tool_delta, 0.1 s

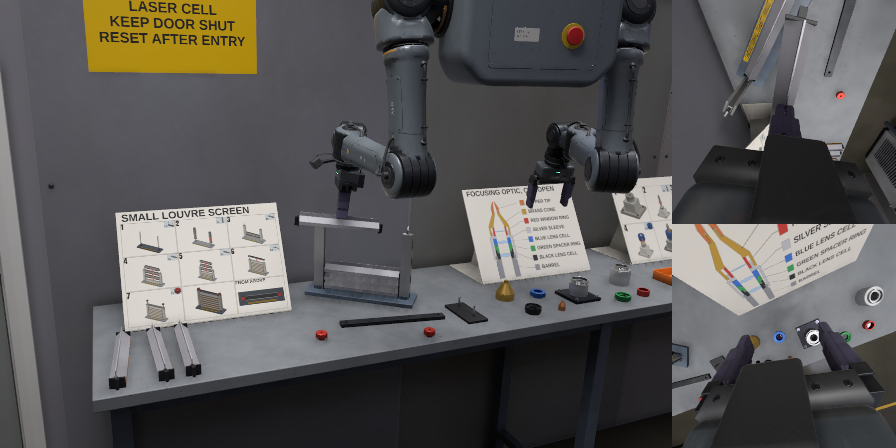R 620 376 1685, 0 96 28, 99 -4 13, 94. L 23 387 1533, -10 99 -2, 10 -1 -99, 1. Base. Camera 643, 1 26 97, 100 -2 0

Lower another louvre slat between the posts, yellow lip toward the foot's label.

R501500500 L536473480502503525499 B500500500
